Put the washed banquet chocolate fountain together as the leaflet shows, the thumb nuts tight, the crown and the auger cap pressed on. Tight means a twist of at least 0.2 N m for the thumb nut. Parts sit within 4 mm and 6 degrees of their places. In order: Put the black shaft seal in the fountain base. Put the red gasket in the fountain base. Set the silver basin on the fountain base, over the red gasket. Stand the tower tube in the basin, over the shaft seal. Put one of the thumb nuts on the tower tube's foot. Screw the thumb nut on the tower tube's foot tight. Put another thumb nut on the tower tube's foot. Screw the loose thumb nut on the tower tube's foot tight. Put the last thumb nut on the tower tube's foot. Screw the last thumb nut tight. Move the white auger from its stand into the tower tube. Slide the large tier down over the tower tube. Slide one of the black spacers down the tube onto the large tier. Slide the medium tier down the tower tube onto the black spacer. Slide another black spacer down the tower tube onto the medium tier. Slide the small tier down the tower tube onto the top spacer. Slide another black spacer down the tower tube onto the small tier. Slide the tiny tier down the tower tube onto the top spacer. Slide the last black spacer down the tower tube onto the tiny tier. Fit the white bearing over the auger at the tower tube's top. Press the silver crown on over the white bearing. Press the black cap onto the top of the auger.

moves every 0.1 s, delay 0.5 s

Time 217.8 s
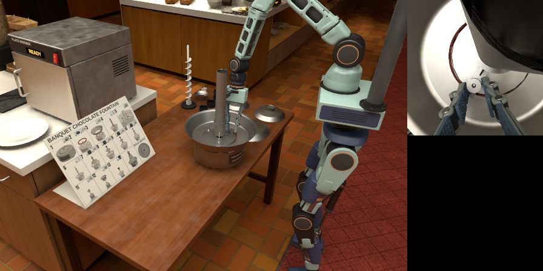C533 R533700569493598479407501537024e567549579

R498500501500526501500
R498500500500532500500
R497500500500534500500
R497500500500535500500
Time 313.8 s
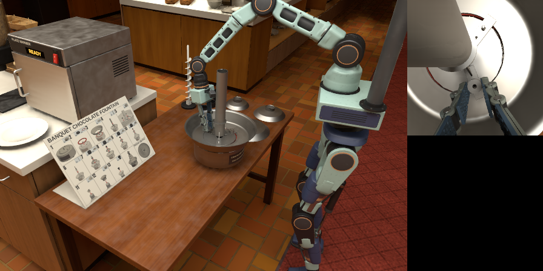C533 R506699572514598483423500436024e558569584

R500500500500510499500
hold
R500500500500500500500
hold
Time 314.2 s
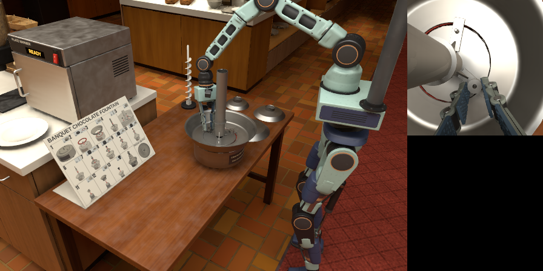C533 R506699572505598479403500477024e560565584

hold
R500500500500500500515
R500500500500500500507
hold
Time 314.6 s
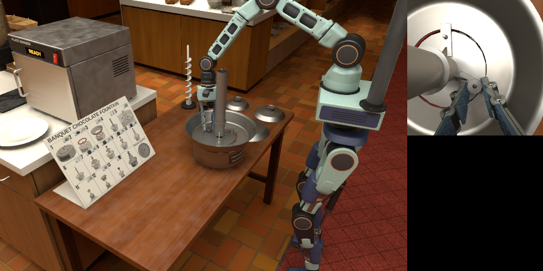C533 R507699572503598478401500489024e560564584

hold
R500500500500499500500
R500500500500493500500
R499500500500485500500
R499500500500477500500
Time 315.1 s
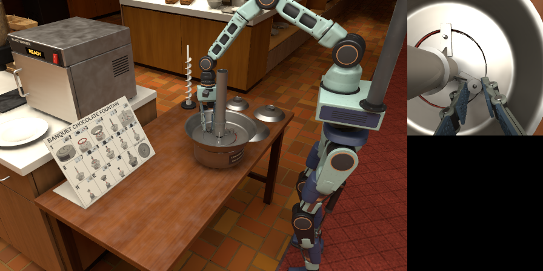C533 R507699572503598478401500489031e560564584

R499500499500472500500
R499500499500470500500
R498500499500469500500
R499500499500469500500e493508493
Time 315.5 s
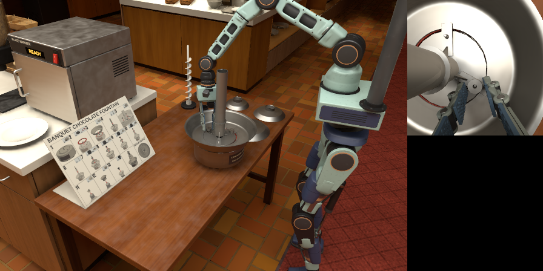C533 R507699572504598478402500482031e560565584

R499501499500469500500
R499501498500469500500
R500501499500470500500
R499499499500475500500
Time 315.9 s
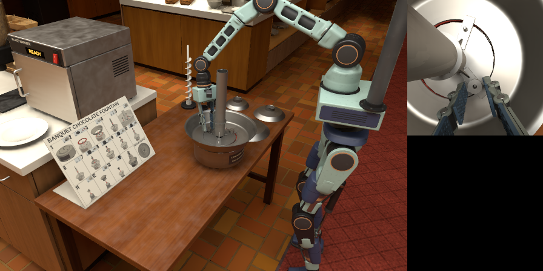C533 R506699572513598482418500443031e557570584

R499500499500482500500
R500500499500490500500
hold
R500500500
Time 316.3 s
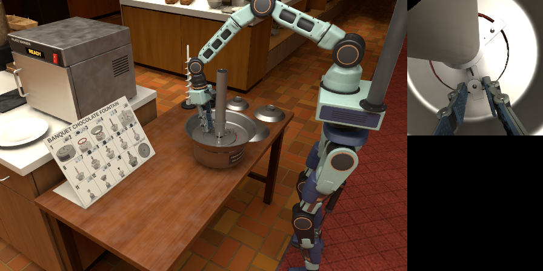C533 R505699572520597490454500411031e555573582

hold
R500500500500501500485
hold
hold
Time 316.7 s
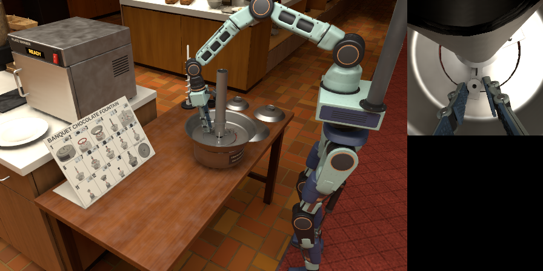C533 R505699571522597494475500403031e554573581

hold
hold
hold
hold
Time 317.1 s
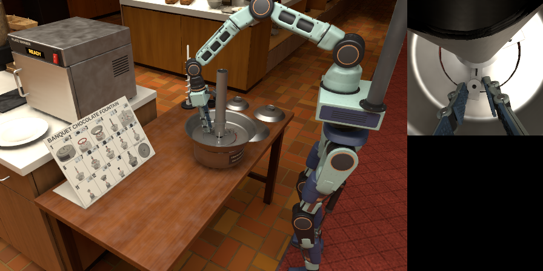C533 R505699571522597494475500403025e554573581

hold
R500500500500507500500
R500500501500515500500
R500500501500523500500
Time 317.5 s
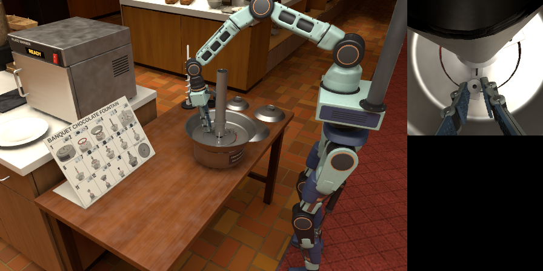C533 R505699572522597494474500403023e554573581

R501500501500528500500
R501500501500530500500
R501500501500531500500
R501500500500531500500
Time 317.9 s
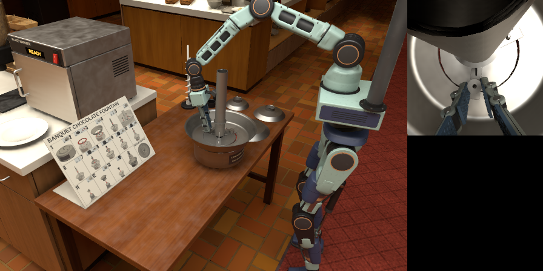C533 R505699572521597492464500407023e555573581

R501500500500531500500
R501500500500531500500
R501500500500529499500
R501500500500525499500
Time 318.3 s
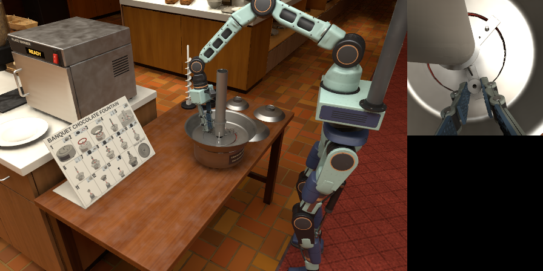C533 R505699572515598484427500432023e557570584

R501500500500519499500
R501500500500510500500
hold
hold
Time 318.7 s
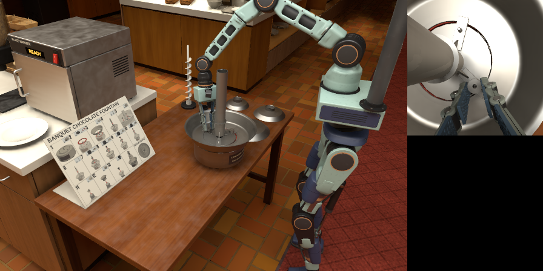C533 R506699572506598479404500472022e560566585

R500500500500500499514
R500500500500500499508
hold
hold
